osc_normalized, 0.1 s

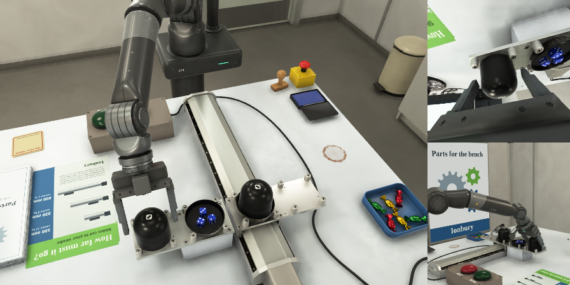R 893 -292 118, 57 0 -82, 0 100 0, 94. Camera 1300 -278 757, -67 21 -72, 30 95 0

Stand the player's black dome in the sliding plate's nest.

[-0.075, 0.027, 0.108, 0.000, 0.000, 0.000, -0.98]
